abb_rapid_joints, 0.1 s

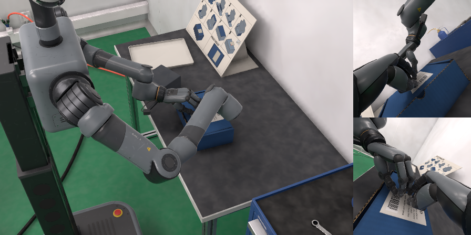R joints 35 36 -41 91 92 -57 -44, 549 -13 95, -8 32 -94, 21 93 30, 5, tips 17 36 123, 24 58 125, 6 57 125, -14 58 121. L joints 8 39 -44 118 153 29 -119, 505 -8 97, 60 -31 -74, -65 35 -67, 6, tips 17 -36 123, 25 -59 125, 6 -58 125, -13 -40 67. Torso joints 763. Base. Camera 51 -1138 1271, 22 67 -70, 94 -33 -2
T_ROB_R: MoveAbsJ [35.1,36.1,-40.6,91.1,91.6,-56.8,-44.3], vmax, fine, tool0;
T_ROB_R: g_MoveTo 5.0;
T_ROB_R: Set_thumb [16.9,36.0,123.1];
T_ROB_R: Set_index [24.5,57.8,124.6];
T_ROB_R: Set_middle [5.6,57.1,124.5];
T_ROB_R: Set_ring [-13.6,58.2,120.9];
T_ROB_L: MoveAbsJ [8.2,38.9,-43.6,118.1,153.4,29.1,-119.0], vmax, fine, tool0;
T_ROB_L: g_MoveTo 6.0;
T_ROB_L: Set_thumb [17.2,-35.8,123.4];
T_ROB_L: Set_index [24.5,-58.5,124.5];
T_ROB_L: Set_middle [5.6,-58.1,124.6];
T_ROB_L: Set_ring [-13.1,-40.3,66.9];
Set_torso [763.3];
Set_base [0.0,0.0,0.0];

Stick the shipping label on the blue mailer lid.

T_ROB_R: MoveAbsJ [35.0,35.4,-40.8,89.7,92.0,-56.9,-45.3], vmax, fine, tool0;
T_ROB_R: g_MoveTo 14.7;
T_ROB_R: Set_thumb [16.6,26.9,126.0];
T_ROB_R: Set_index [24.4,57.6,124.6];
T_ROB_R: Set_middle [5.6,57.3,124.6];
T_ROB_R: Set_ring [-13.9,58.1,120.9];
T_ROB_L: MoveAbsJ [8.1,38.4,-43.8,117.1,152.8,28.6,-118.6], vmax, fine, tool0;
T_ROB_L: g_MoveTo 6.7;
T_ROB_L: Set_thumb [17.2,-35.1,123.6];
T_ROB_L: Set_index [24.4,-58.7,124.6];
T_ROB_L: Set_middle [5.6,-57.9,124.6];
T_ROB_L: Set_ring [-13.1,-40.3,66.2];
